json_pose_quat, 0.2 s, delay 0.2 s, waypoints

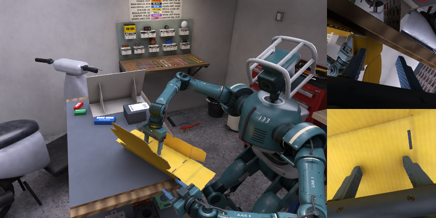R 555 -155 878, 16 9 -98, 48 -88 0, 75. L 561 102 883, 21 -95 -24, 93 27 -26, 55. Base. Camera 822 690 1596, -31 -82 -49, -94 35 1
{"right": {"position": [0.555, -0.155, 0.878], "rotation": [0.023, -0.965, -0.245, -0.086], "gripper": 0.075}, "left": {"position": [0.561, 0.102, 0.883], "rotation": [0.425, 0.408, 0.674, -0.446], "gripper": 0.055}, "base": [0.000, 0.000, 0.000]}

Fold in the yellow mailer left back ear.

{"right": {"position": [0.556, -0.157, 0.872], "rotation": [0.023, -0.966, -0.245, -0.084], "gripper": 0.076}, "left": {"position": [0.561, 0.105, 0.879], "rotation": [0.457, 0.295, 0.702, -0.460]}, "base": [0.000, 0.001, 0.001]}
